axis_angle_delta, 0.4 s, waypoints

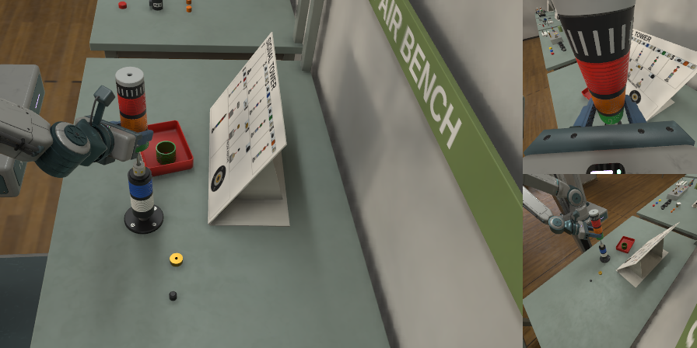R 409 -92 274, 43 75 -50, 87 -50 0, 49. Base. Camera 499 -909 1000, 15 68 -72, 99 -12 9

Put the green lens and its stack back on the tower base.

position: -0.1 0.1 -4.7; rotation: -0.83 0.54 -0.15 0.1; gripper: 3.9
base: 0.0 0.0 0.0
